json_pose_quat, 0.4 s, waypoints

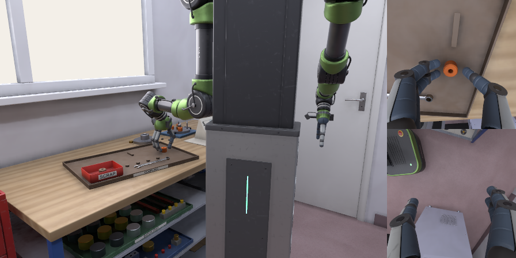R 600 -221 45, 0 0 -100, 100 0 0, 126, tips 0 -75 146, 12 74 147, -12 74 147. L 283 486 31, 0 0 -100, 87 -50 0, 42, tips 0 30 145, 12 -29 146, -12 -29 147. Base. Camera -929 -129 436, 91 35 -23, 35 -94 -1
{"right": {"position": [0.600, -0.221, 0.045], "rotation": [0.001, -0.707, -0.707, 0.001], "gripper": 0.126, "thumb": [0.000, -0.075, 0.146], "index": [0.012, 0.074, 0.147], "middle": [-0.012, 0.074, 0.147]}, "left": {"position": [0.283, 0.486, 0.031], "rotation": [0.000, -0.866, -0.501, 0.001], "gripper": 0.042, "thumb": [0.000, 0.030, 0.145], "index": [0.012, -0.029, 0.146], "middle": [-0.012, -0.029, 0.147]}, "base": [0.000, 0.000, 0.000]}

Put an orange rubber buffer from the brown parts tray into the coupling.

{"left": {"position": [0.284, 0.486, 0.031], "gripper": 0.027, "thumb": [0.000, 0.022, 0.145], "index": [0.012, -0.022, 0.146], "middle": [-0.012, -0.020, 0.146]}}
